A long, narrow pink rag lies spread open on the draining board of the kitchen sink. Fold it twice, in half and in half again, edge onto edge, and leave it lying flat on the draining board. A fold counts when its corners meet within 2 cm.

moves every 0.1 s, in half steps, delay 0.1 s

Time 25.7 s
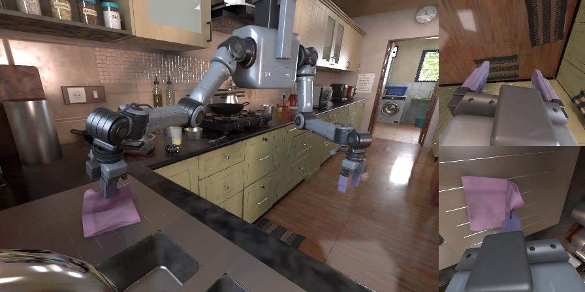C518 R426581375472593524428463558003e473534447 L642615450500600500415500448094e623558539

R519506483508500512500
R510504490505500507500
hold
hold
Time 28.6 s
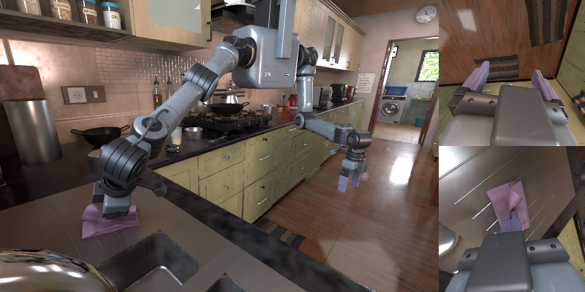C518 R434586360457583537471449581003e487506419 L643615450500600500415500448094e623558539

hold
hold
hold
Re503492494
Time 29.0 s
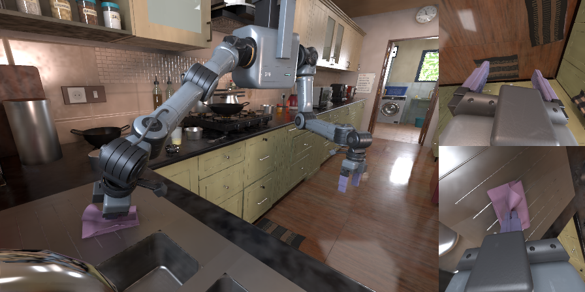C518 R435586360457583537471449581003e487507419 L643615450500600500415500448094e623558539

Re507484487 L500502500
Re509482485 L500504500
Re508486487 L500506500
Re500490492 L500508500
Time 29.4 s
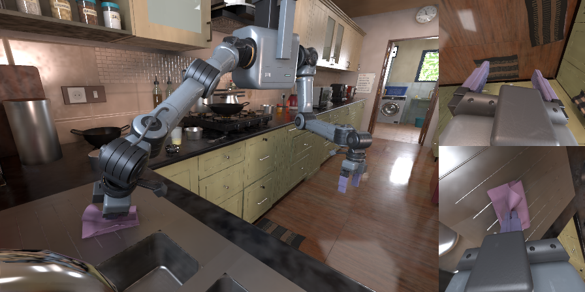C518 R435586360458583537471449581003e489504417 L643616450500600500415500448094e623559539

Re490496498 L500512500e500512500
R498498500e486500501 L500512500e500514500
Re488502500 L500514500e500516500
Re492502499 L500516500e500516500
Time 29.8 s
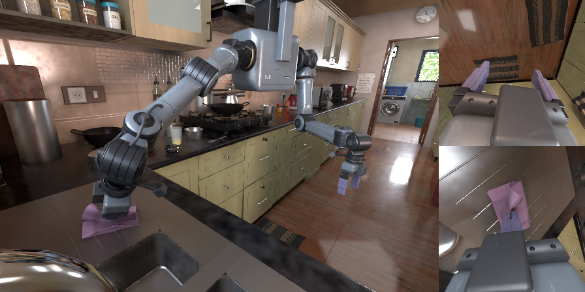C518 R434586360457583537471449581003e487503416 L642618450500600500415500448094e623561539

Re492504499 L500516500e500516500
Re492506500 L500518500e500518500
Re492508499 L500520500e500520500
Re494508499 L500520500e500522500
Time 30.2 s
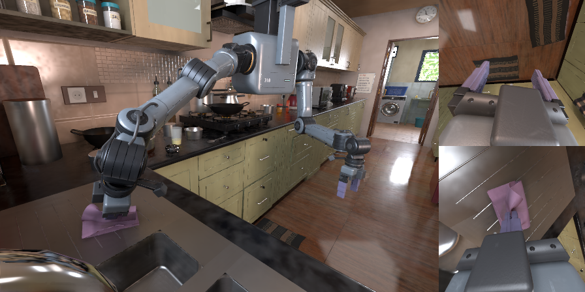C518 R434586360457583537471449581003e486504416 L643622450500600500415500448094e623565539

Re494508499 L500520500e500522500
R500498502e494508499 L500522500e500522500
Re494508499 L500524500e500522500
Re494510499 L500524500e500524500
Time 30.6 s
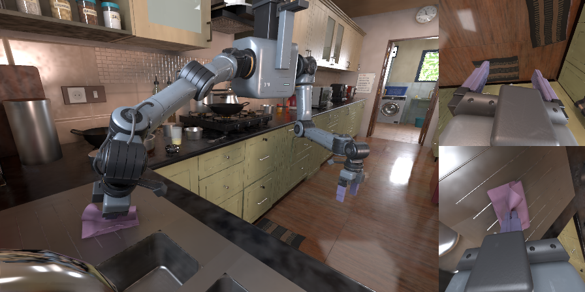C518 R434586360457583537471449581003e484505415 L643627450500600500415500448094e623570539

R500500500e494510499 L500522500e500524500
Re496510499 L500522500e500524500
Re496510499 L500522500e500522500
Re496510499 L500522500e500522500
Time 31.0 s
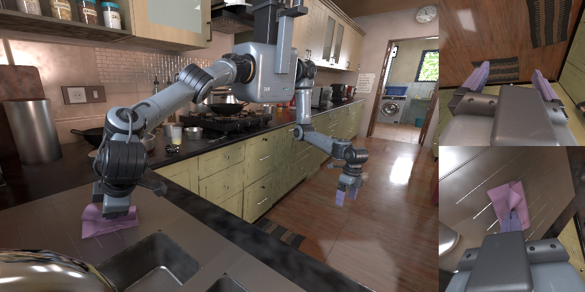C518 R434586360457583537471449581003e483508415 L643632450500600500415500448094e623575539

Re496510499 L500522500e500522500
Re496510499 L500522500e500522500
Re496510499 L500520500e500520500
Re496510499 L500518500e500518500
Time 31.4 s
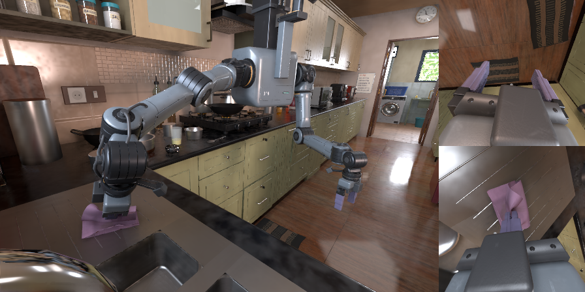C518 R435586360457583537471449581003e482510415 L643637450500600500415500448094e623580539

Re498508500 L500518500e500518500
Re498508500 L500516500e500516500
Re498508500 L500514500e500514500
L500512500e500512500
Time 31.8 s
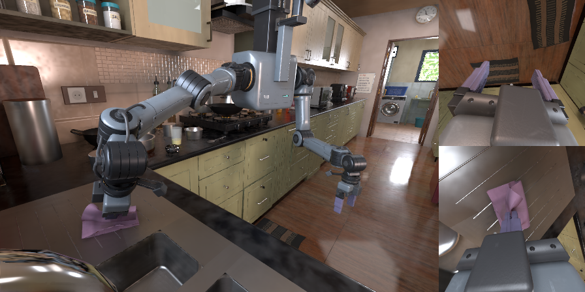C518 R434586360457583537471449581003e482512415 L643641450500600500415500448094e623584539

L500512500e500512500
R500502500 L500510500e500510500
L500508500e500506500
Le500504500
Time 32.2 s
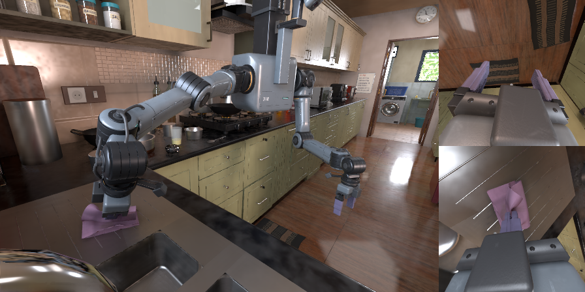C518 R434586360457583537471449581003e481513415 L643643450500600500415500448094e623586539

L500502500
hold
hold
R500494498499504494500
R500490498498508487500e489494506
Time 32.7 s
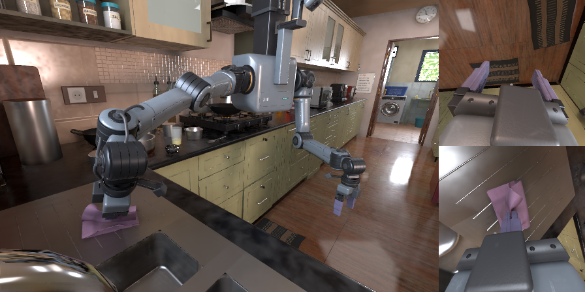C518 R434586360457583537471449581003e481513415 L643644450500600500415500448094e623587539

R499492496501508484500e482504507
R499496494503506484500e486516508
R501504492503502486500
R504510491502500488500
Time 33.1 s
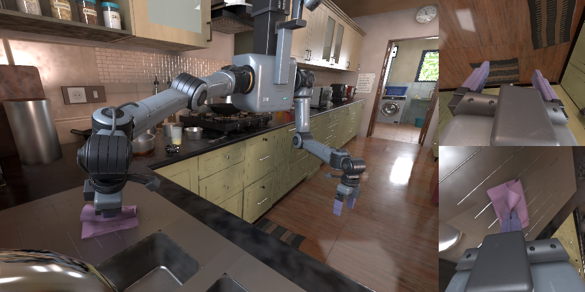C518 R434584359469587540470452582003e479514416 L642644450500600500415500448094e623587539

R503508493
hold
hold
hold
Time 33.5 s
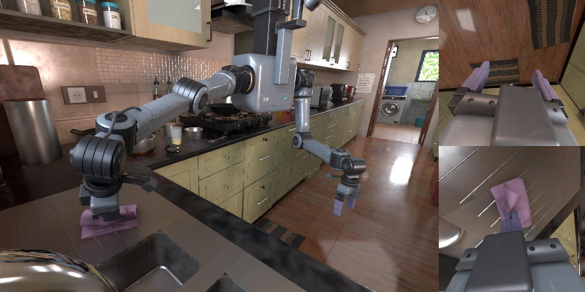C518 R435586358474588540467452582003e479516416 L643644450500600500415500448094e623587539

hold
R500502502504502501500
R497504504506504501500
R495502503506504501500e510532502
R497500506506504501500e512538502
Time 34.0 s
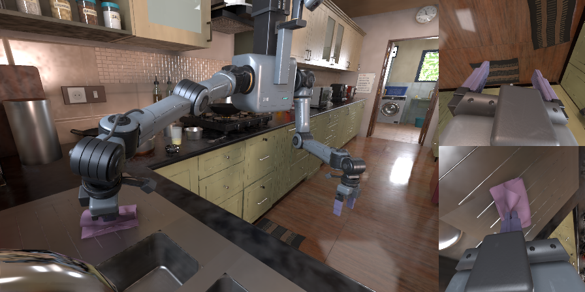C518 R435586358474587543469451581003e480518416 L643644450500600500415500448094e623587539

Re510526502
hold
hold
hold
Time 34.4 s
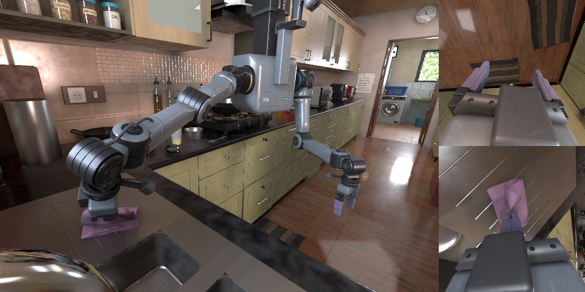C518 R435586359475585545470448580003e482524417 L643644450500600500415500448094e623587539

hold
hold
R503502494494500499500
R504502491490500498527
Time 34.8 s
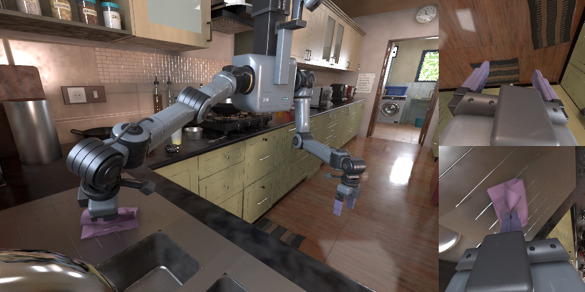C518 R435586359475586545470449581003e482524417 L643644450500600500415500448094e623587539

R501502496
hold
hold
hold
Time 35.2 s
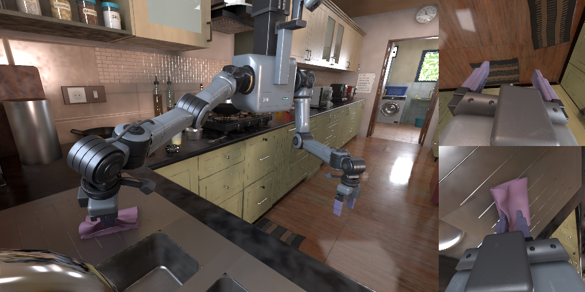C518 R435586357475587542470452582029e480529419 L643644450500600500415500448094e623587539

hold
hold
hold
R500500498498500500500
R504498489494500501500
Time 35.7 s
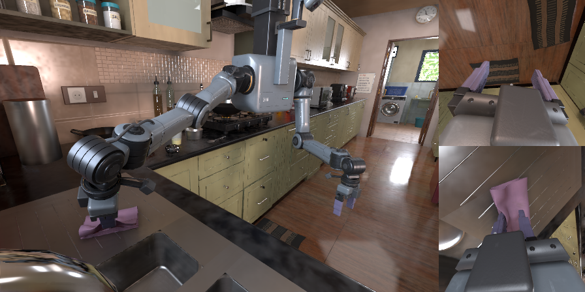C518 R435586358475587542470452582030e480529419 L643644450500600500415500448094e623587539

R508494477490498500500
R512486470484498497500
R512480468478498496507
R515474476474496499500
